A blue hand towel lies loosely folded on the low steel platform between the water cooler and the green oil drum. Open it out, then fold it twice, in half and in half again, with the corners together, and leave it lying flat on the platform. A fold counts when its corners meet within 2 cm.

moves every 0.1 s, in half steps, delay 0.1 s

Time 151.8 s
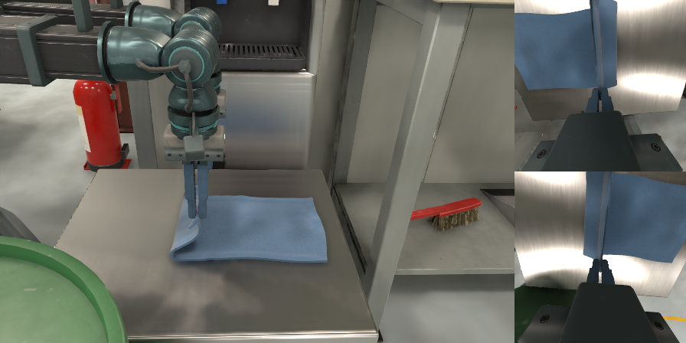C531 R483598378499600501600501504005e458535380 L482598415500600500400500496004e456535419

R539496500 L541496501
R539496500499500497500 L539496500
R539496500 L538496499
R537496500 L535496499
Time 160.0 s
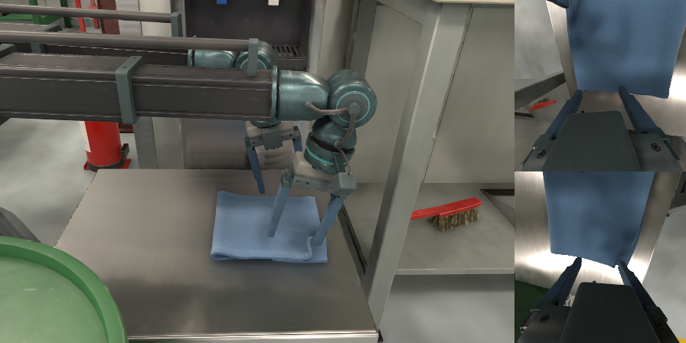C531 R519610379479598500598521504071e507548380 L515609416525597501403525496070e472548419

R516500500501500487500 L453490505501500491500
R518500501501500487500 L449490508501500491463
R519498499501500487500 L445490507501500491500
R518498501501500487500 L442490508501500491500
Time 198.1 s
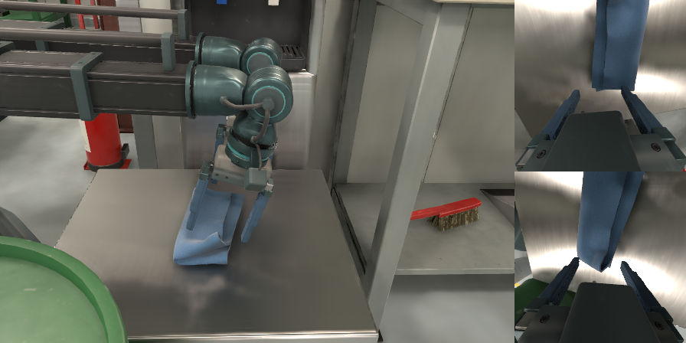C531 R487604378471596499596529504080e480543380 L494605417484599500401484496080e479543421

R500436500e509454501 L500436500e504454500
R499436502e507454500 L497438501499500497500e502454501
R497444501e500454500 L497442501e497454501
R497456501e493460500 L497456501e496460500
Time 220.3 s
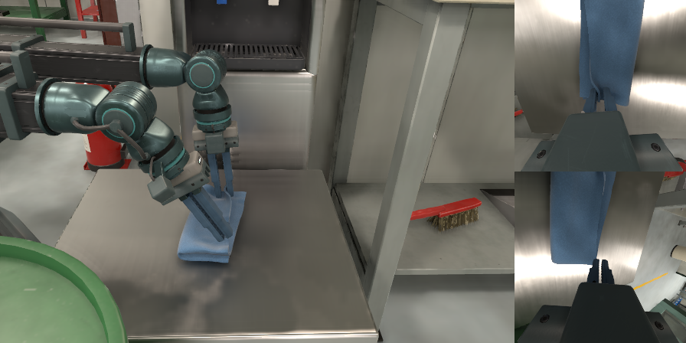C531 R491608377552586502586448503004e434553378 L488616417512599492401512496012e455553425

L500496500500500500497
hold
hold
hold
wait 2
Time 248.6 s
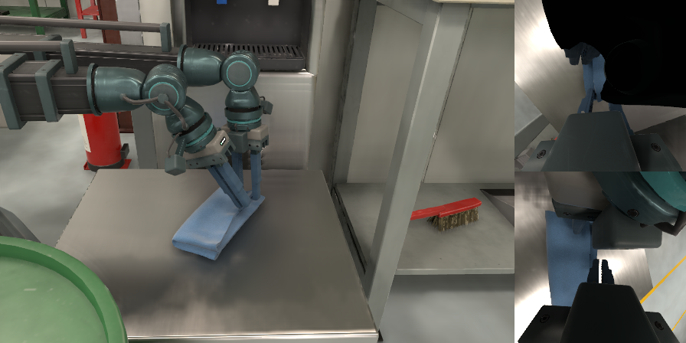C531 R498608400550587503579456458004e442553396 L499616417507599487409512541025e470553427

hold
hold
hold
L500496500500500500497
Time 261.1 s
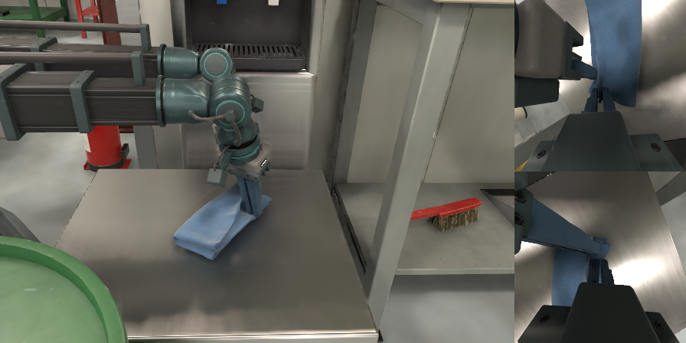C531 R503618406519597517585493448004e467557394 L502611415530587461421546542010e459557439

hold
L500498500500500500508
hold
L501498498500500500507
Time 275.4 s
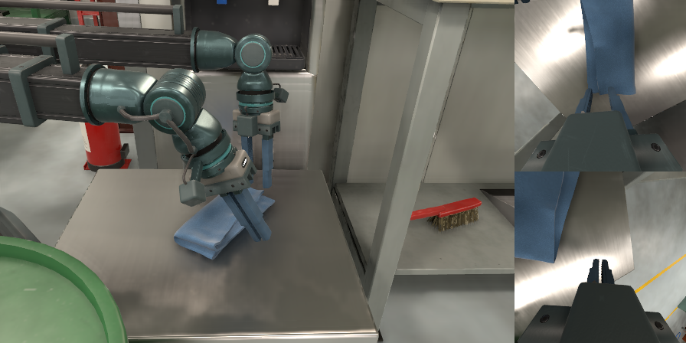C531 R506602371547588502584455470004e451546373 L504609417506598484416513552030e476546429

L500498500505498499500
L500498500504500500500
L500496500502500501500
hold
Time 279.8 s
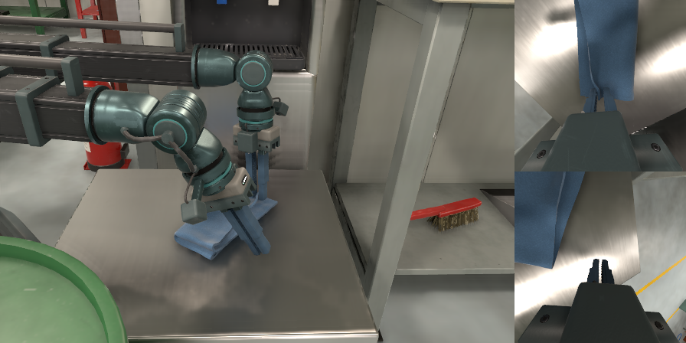C531 R506609371547588502584455470004e451553373 L504616417505599486415512552012e476553427

hold
hold
L500496500501500498497
hold
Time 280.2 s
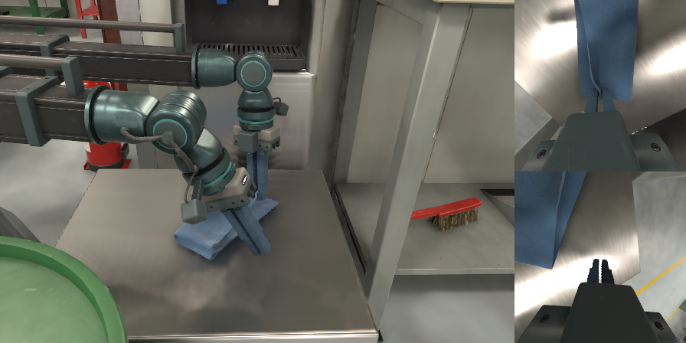C531 R506609371547588502584455470004e451553373 L504616417505599487415512552003e476553427

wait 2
L497496501
hold
L498496499497500501500
L500494500491500499500
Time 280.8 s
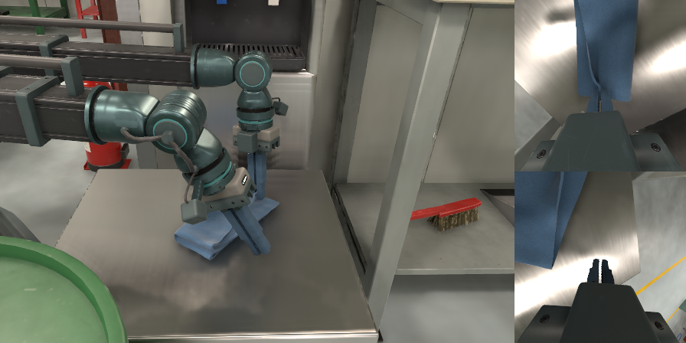C531 R506609371547588502584455470004e451553373 L504616417506599486415512552003e476553427

L500492500488500497500
L499490502486500496500
L498488499483500497500
L497488501483500497500
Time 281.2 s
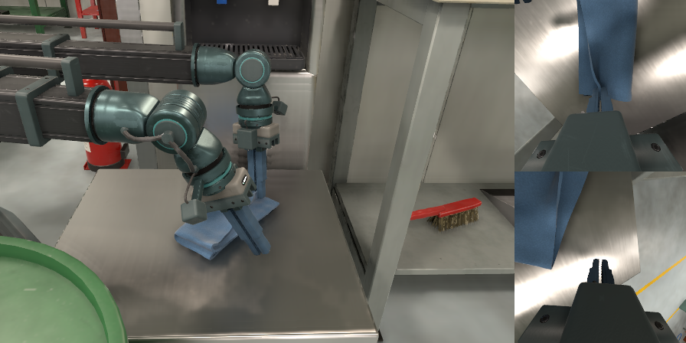C531 R506609371547588502584455470004e451553373 L504614417507597476416518550003e475553433

L498486499486500496500
L500488500488500497500
L501488498488500497500
L501488498489500498500
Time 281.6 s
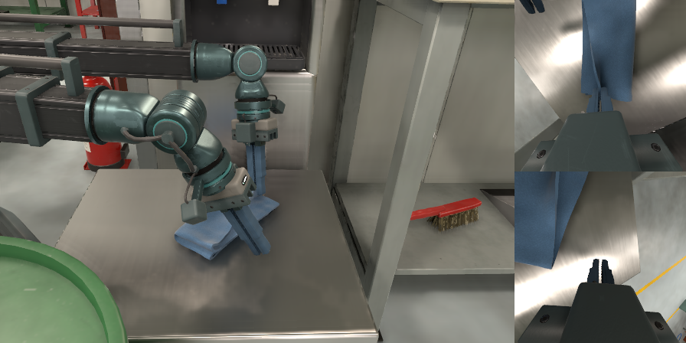C531 R506609371547588502584455470004e451553373 L505613417509594467416524548003e474553438

L501488498489500498500
L503490499492500498500
L503492499494500499500
L505492496
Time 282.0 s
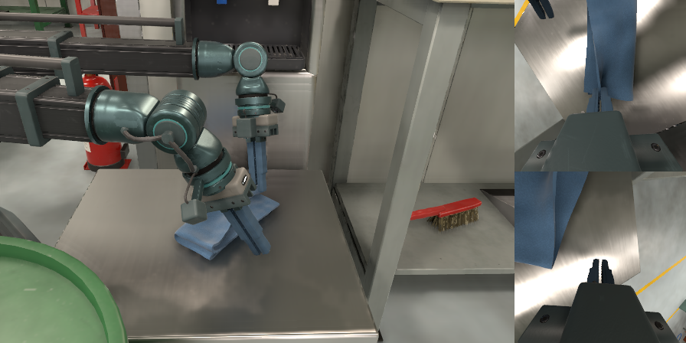C531 R506609371547588502584455470004e451553373 L505611416509592462416528547003e474553440

L505494496
L505496496
L505496496
L505496496
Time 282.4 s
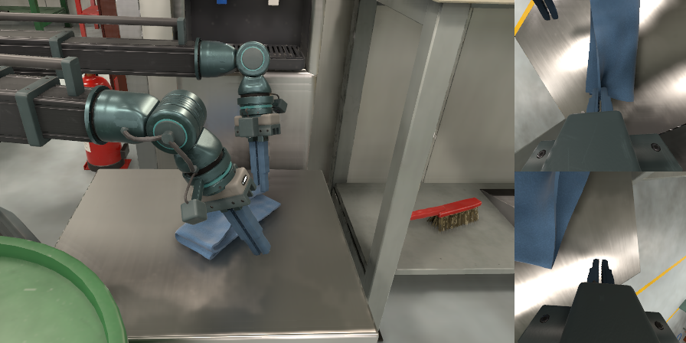C531 R506609371547588502584455470004e451553373 L506611415509592461416528547003e475553440

L505496496
hold
L501494498
L501494498498500499500
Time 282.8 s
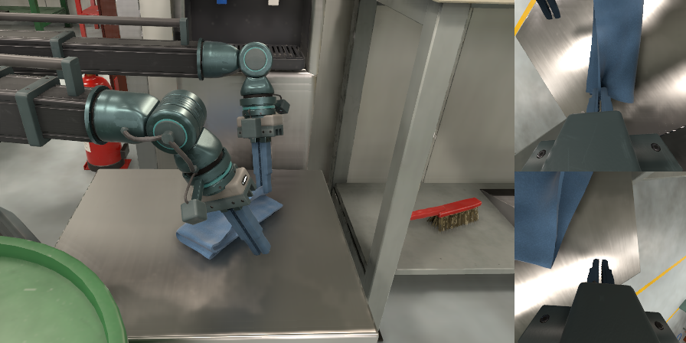C531 R506609371547588502584455470004e451553373 L507611415509592461416528547003e476553440

hold
L500496500
hold
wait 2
R498498508502502501500 L498496499501502498500
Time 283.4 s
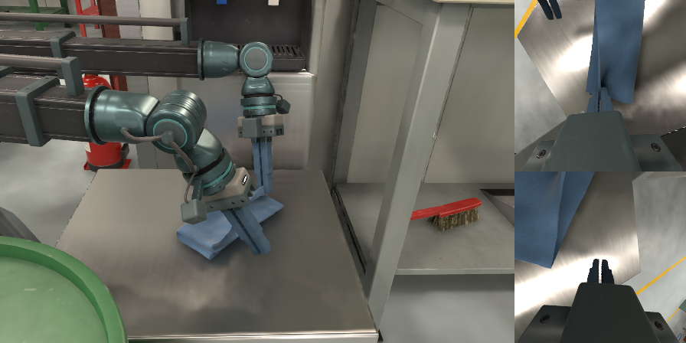C531 R506609371547588502584456469004e451553373 L508611415509592461416528547003e476553440

R498500515502506504500 L500496500500502496500
R500500521504506505500 L500494500500502496500
R501500522504506505500 L497494501500502496500
R499502522506508506500 L497494501500502496500
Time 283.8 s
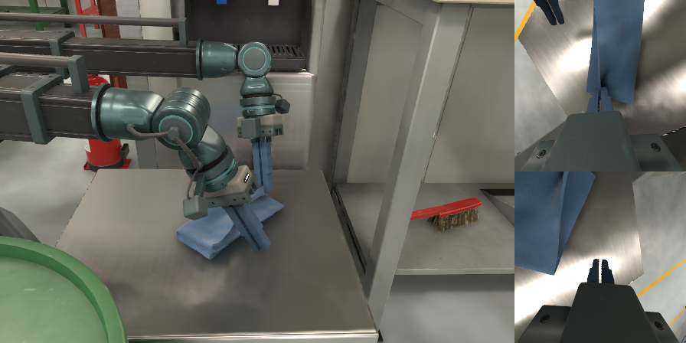C531 R506610375544590503584459464004e453553376 L507611415511591461418531548003e475553440

R498502524505508507500 L499494502499502495500
R499502530507508508500 L500494500499504495500
R500502532508508507500 L500494500500504493500
R500502532508510507500 L498494499500504493500
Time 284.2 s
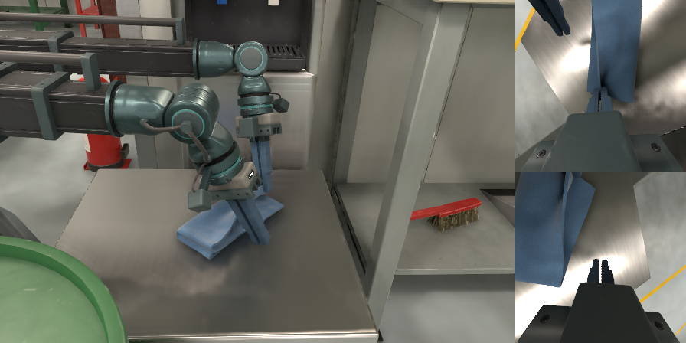C531 R506612381539592504584466457004e456553379 L508611415514591460420534550003e474553440

R502502533507510508500 L497494501500504493500
R502502533507510508500 L499494502500502493500
R500502532507510508500 L500494500500502493500
R500500532507510508500 L498494499500504493500
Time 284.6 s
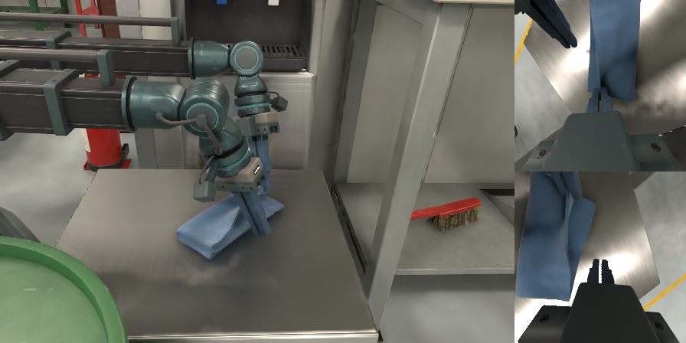C531 R506613387535594506582472450004e460553384 L508610415517590460423537551003e472553440

R502500533508510509500 L498494499500504493500
R502500533509510508500 L498494499500504493500
R499500534508510507500 L498494499500504493500
R500500532507510508500 L500494500500504493500
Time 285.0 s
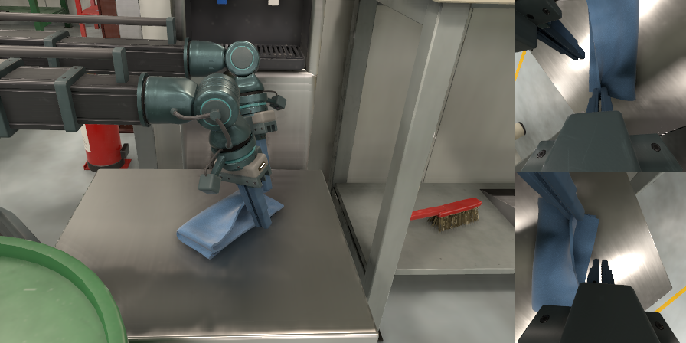C531 R507614395529595509579481442004e463553388 L507610415521589459427542554003e470553441

R501498531507508508500 L500492500
R500498528508508507500 L500492500500502496500
R500498528506508506500 L498492499500504493500
R499498525506508506500
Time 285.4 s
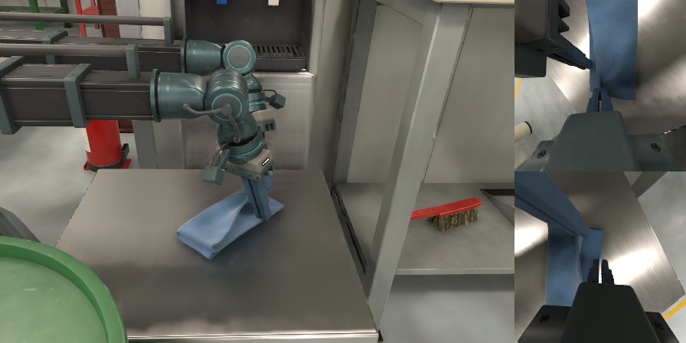C531 R507614401525596511576488437004e466553392 L508609415523588459430544555003e468553441

R500498523506508506500 L499494502500502496500
R501498519504506505500 L500494500500502496500
R500498516502504504500 L498494499500502496500
R498496511 L498494499
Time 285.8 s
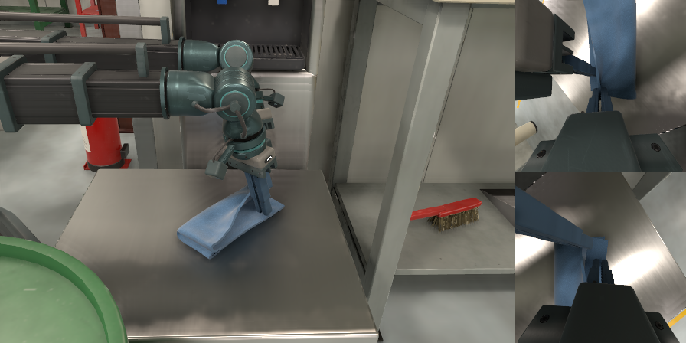C531 R507615405522597513574492433004e469553395 L508609415525588459431546556003e467553441

R498496503502502501500
hold
hold
hold
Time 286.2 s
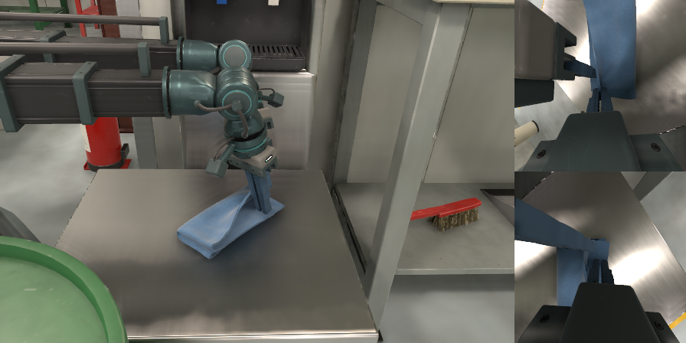C531 R507615405522597513574493433004e469553395 L508609415525588459431546556003e467553441

R500504500e502508501 L499504502e500508500
R500514500e502518501 L500514500e500518500
R500516500e500520500 L498516499e500520500
R497508501e500512500 L498508499e500512500
hold
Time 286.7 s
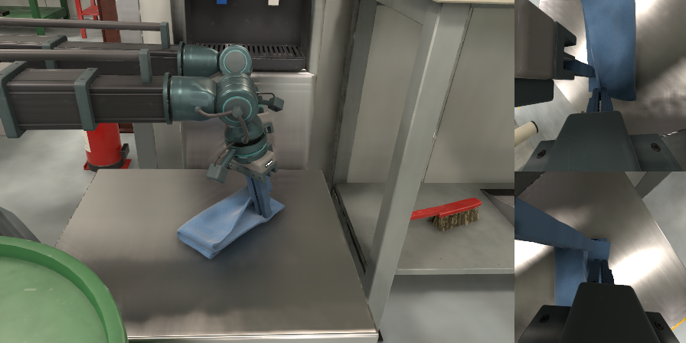C531 R507618405522597513574493433004e469556395 L508612415525588459431546556003e467556441

hold
hold
hold
L501496498
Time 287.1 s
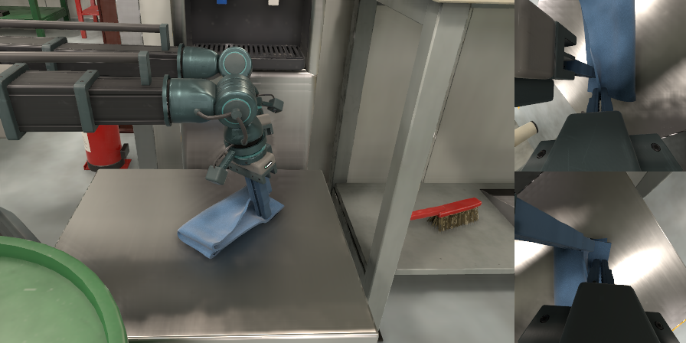C531 R507618405522597514574493433004e469557395 L508612415525588459431546556003e467557441

L502496497
L500496496
L500496496
L503496495
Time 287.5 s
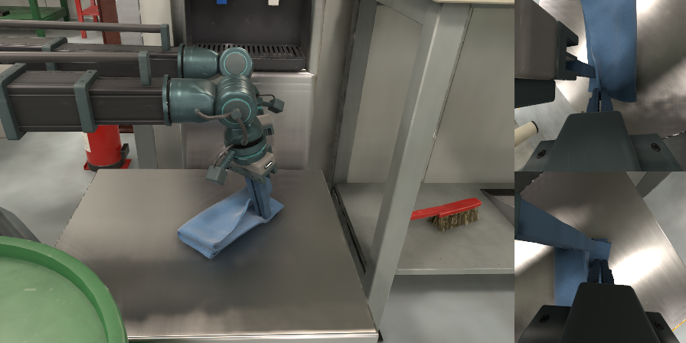C531 R507618405522597514574493433004e469557395 L508612414525588458431546556003e467557440

L505496496
L503496495
L503496495
hold
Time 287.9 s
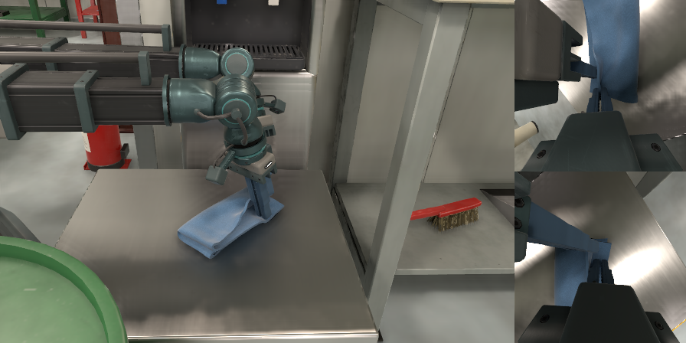C531 R507618405522597514574493433004e469557395 L509612413525587458431546556003e468557439

L501496498
L499496497
hold
L501496498
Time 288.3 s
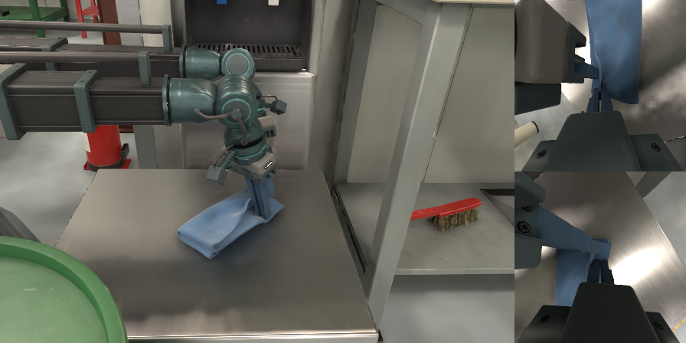C531 R507618405522597514574493433004e469557395 L509612412525587458431546556003e468557439

hold
hold
hold
L497496501500500500507
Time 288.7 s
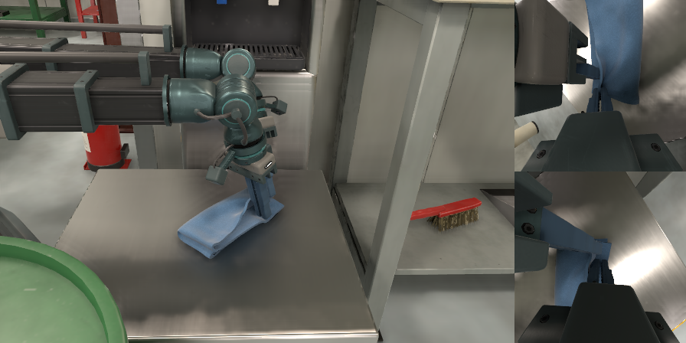C531 R507618405522597514574493433004e469557395 L509612412525587458431546556003e469557439

hold
hold
hold
hold
hold
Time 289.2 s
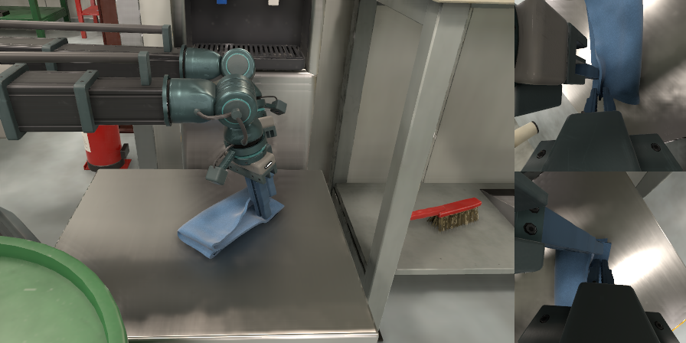C531 R507618405522597514574493433004e469557395 L509612412525587458431546556010e468557439

L500498500500500500508
hold
L501496498
hold
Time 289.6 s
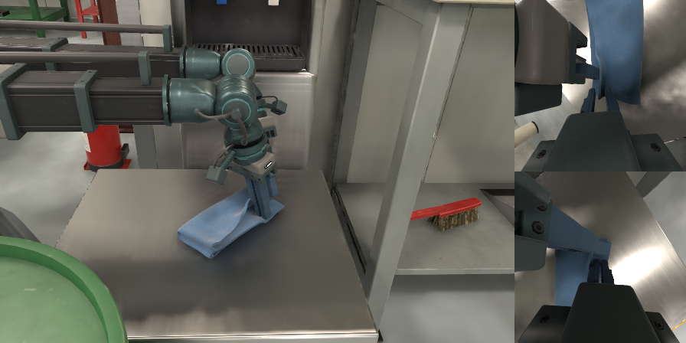C531 R507618405522597514574493433004e469557395 L509612412525587458431546556018e469557439

L501496498500500500507
L503498499
L504498498500500500505
L505498496
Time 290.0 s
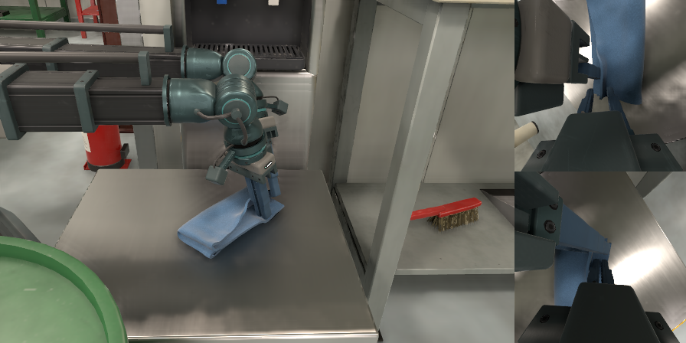C531 R507618405522597514574493433004e469557395 L510612412525587458431546556030e469557439

L506496494
L507496495
L505498496
L504498498
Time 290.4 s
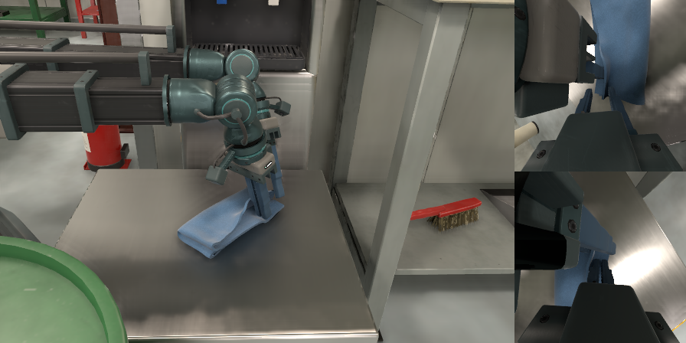C531 R507618405522597514574493433004e469557395 L511612411525587458431546556030e471557438

L501498498
L501496498
hold
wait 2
R500492500 L499492502
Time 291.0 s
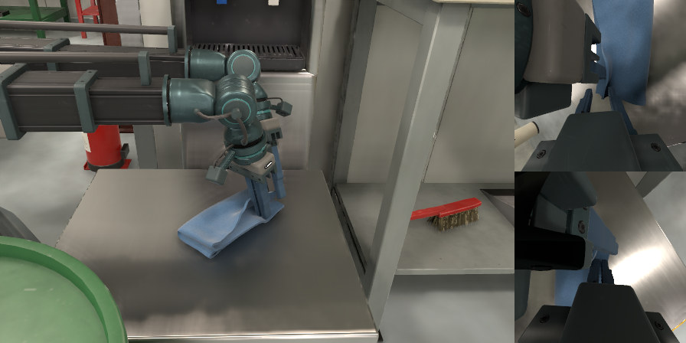C531 R507618405522597514574493433004e469557395 L512611410525587458431546556030e471557437

R500480500e502482501 L499480502e500482500
R500462500e500466500 L500462500e498466499
R497448501e498456499 L498448499e497456501
R497444501e498452499 L498444499e497452501
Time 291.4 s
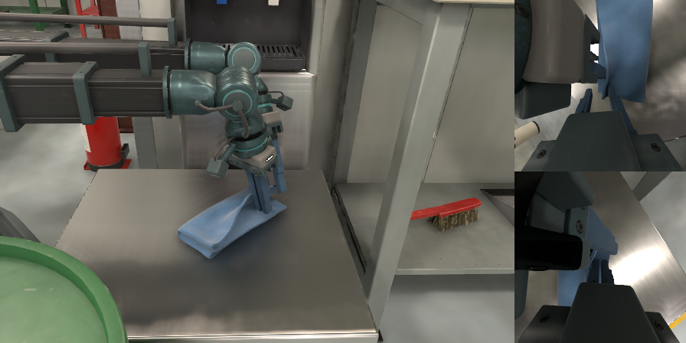C531 R507612405522597513574493433004e469551395 L512606410525587458431546556030e471551437

R497450501e500454500 L497450501e499454497
R500464500e502468501 L499466502e501468498
L498484499
hold
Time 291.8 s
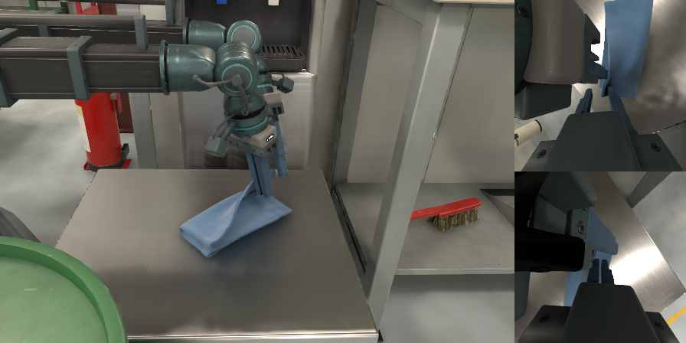C531 R507605405522597513574493433004e469544395 L512599410525587458431546556030e471544437

L498498499
hold
hold
hold
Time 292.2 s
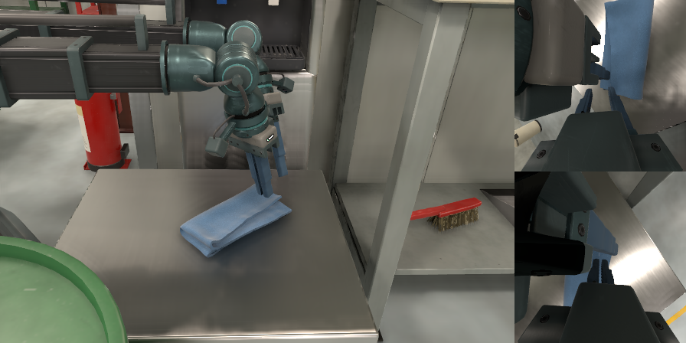C531 R507605405522597513574493433004e469544395 L512599410525587458431546556030e471544437

R494496490499498502540
R490498478497496501540
R488498470496494502540
R487498467496494502540
R488498461496494502540
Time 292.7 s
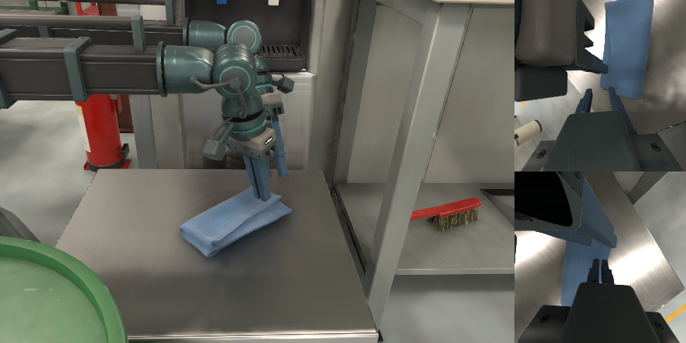C531 R505606399520597512576493436018e468544391 L512599410525587458431546556030e471544437

R486498457495494501540
R485498454494494503540
R483498453494494503533
R483498453495492504500
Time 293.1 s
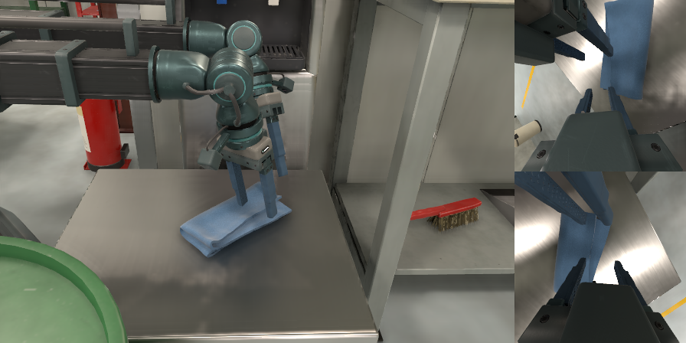C531 R503606391517598510579492439069e467544385 L512599410525587458431546556030e471544437

R480498451495492504500
R482498451494492503500
R482498451494492503500
R482498451494492503500
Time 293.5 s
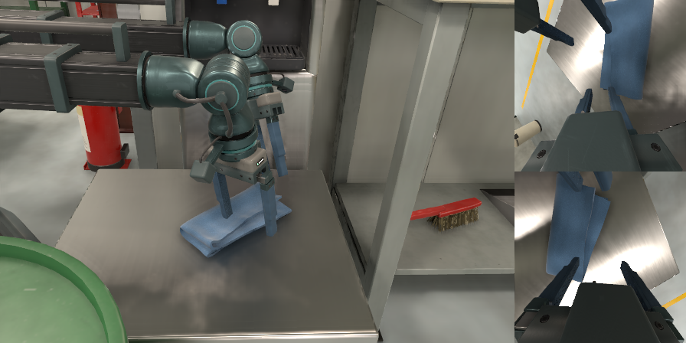C531 R499607381514599507582492444080e465544378 L512599410525587458431546556030e471544437

R484498452494492503500
R485498454494492503500
R486496457495494504500
R485496461495494504500
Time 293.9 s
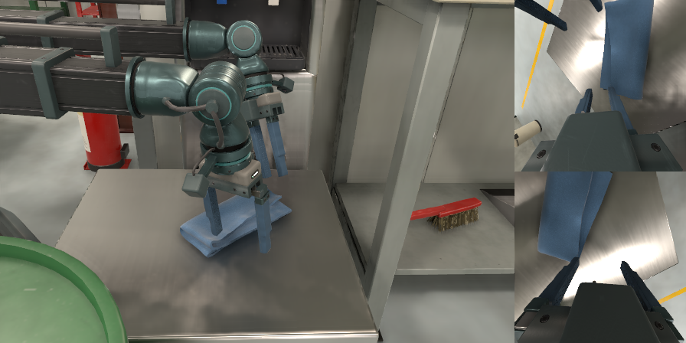C531 R496607370511599503586492450080e464544371 L512599410525587458431546556030e471544437

R486496464495494501500
R488496470495494501500
R489496475
R495496485499498502500
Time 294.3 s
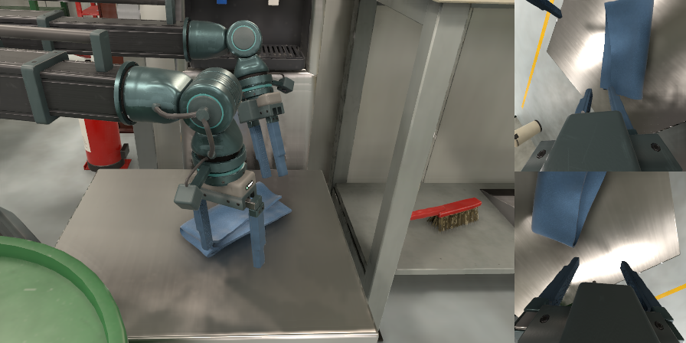C531 R494607364510600501588492453080e463544367 L512599410525587458431546556030e471544437

hold
hold
hold
R498496499500510500496 L491496504501496498500
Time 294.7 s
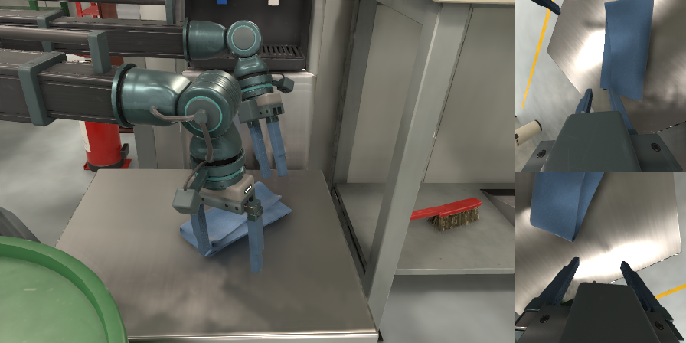C531 R493607363509600501588492454080e463544367 L512599410525587458431546556030e471544437

R500496500500520500500 L482494508501490498500
R500496500500526500500 L473494510499488497500
R500496500500526500506 L472494512499486497500
R500496500502528501500 L468494511500484500500
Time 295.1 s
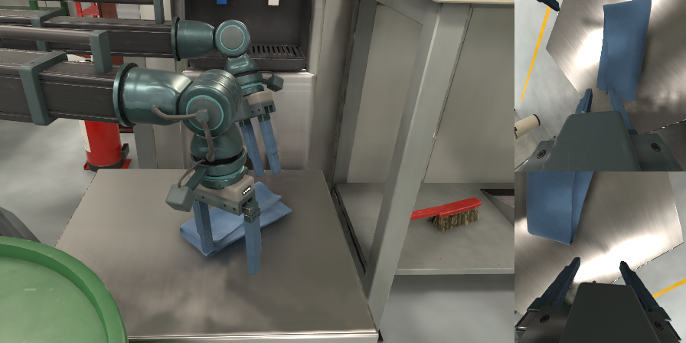C531 R493607363509600499579493440076e463544367 L507599412529587460428547551030e464544438

R499496502502530501500 L465494512500482500500
R498496511502532501500 L462494513499482497500
R497496521502532501500 L461494515499482497500
R498496527502534501500 L460494516499480497500
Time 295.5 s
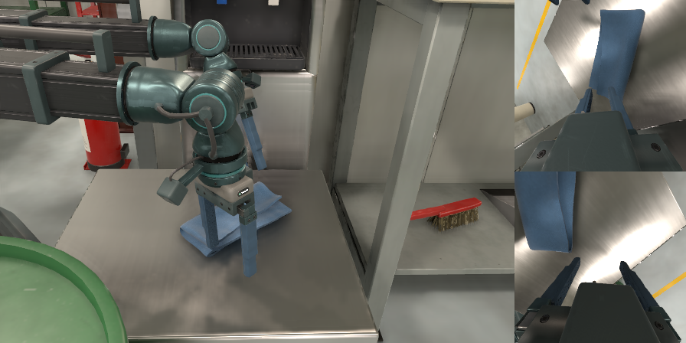C531 R494607365508600499564494423076e464544369 L500599415535587464422548541030e453544438

R499496530502534501500 L458494517499478497500
R501496531502534501500 L453494517499478497500
R501496531502536501500 L452494516499478497500
R501496531502538501500 L452494516499478497500
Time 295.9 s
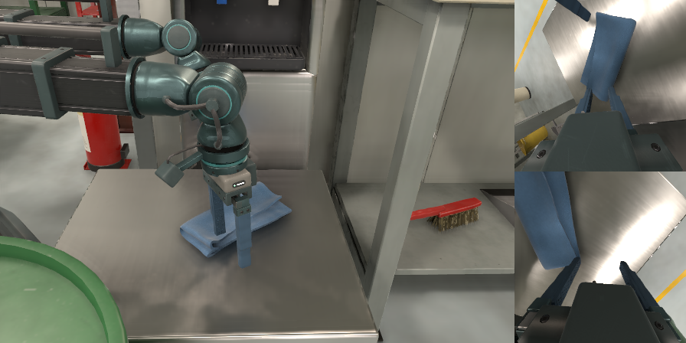C531 R494607371506600498542495409076e465544375 L491598419542586470418550527030e439544438

R499496530502538501500 L453494517499478497500
R498496531502538501500 L452494519499476497500
R498496531502538501500 L451494520499476497500
R498496531502538501500 L452494519501476498500
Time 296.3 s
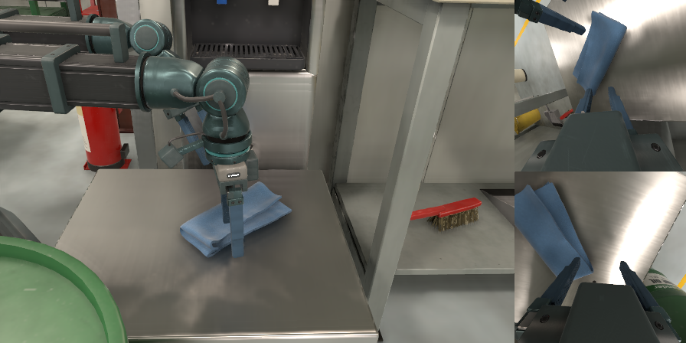C531 R494607378505600497516497401076e466544380 L481597422548585477415552513030e426544438

R498496531502538501500 L453494517501476498500
R498496531502538501500 L453494517499478497500
R500496532502538501500 L455494518499478497500
R501496531502538501500 L457494519499478497500
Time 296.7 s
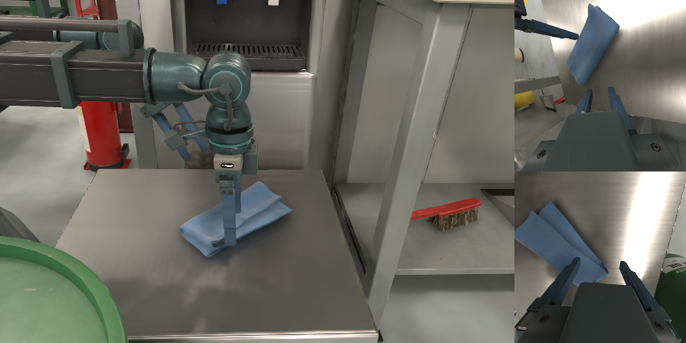C531 R494607385503600497484498401076e467544386 L470597427553584486415553497030e414544437

R501496531502536501500 L458494517499478497500
R501496531502536501500 L458494520499480497500
R499496530502536501500 L459496518501480498500
R499496530503534499500 L460496516501482498500
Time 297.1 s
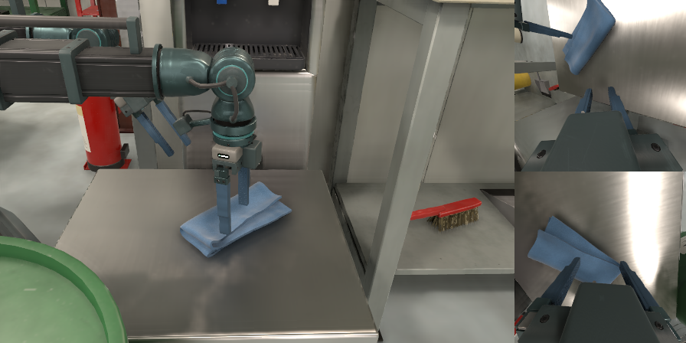C531 R494607390501600497462498408076e468544391 L463596430556583493417554485030e403544436

R499496530503532499500 L462494513499482497500
R498496527502532501500 L465494512499484497500
R499496525502530501500 L469496510500486500500
R500496523502528501500 L472496509500486500500
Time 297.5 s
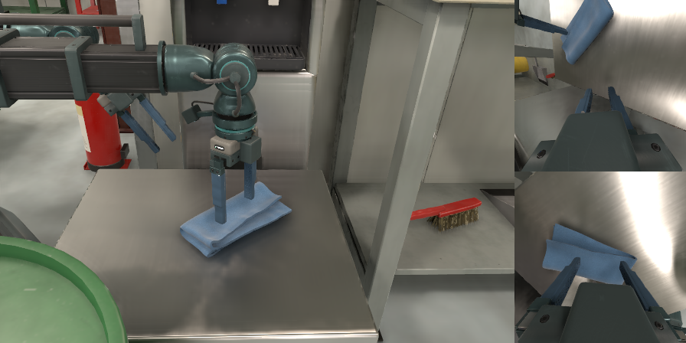C531 R494607396501600498442499419076e469544395 L456596433557582499420555476030e395544435

R500496521502528501500 L477496508498488499500
R498496520502526501500 L486496504
R499496518502522501500 L495498501500498500500
R499496513500514500500
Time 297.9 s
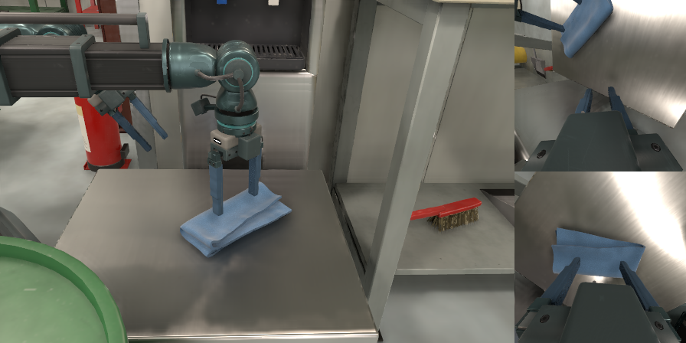C531 R494607401500600500427499432076e469544398 L453596434557582502422555471030e392544435

hold
hold
hold
R498502499 L499502502
R498514499e499518497 L499514502e500518500
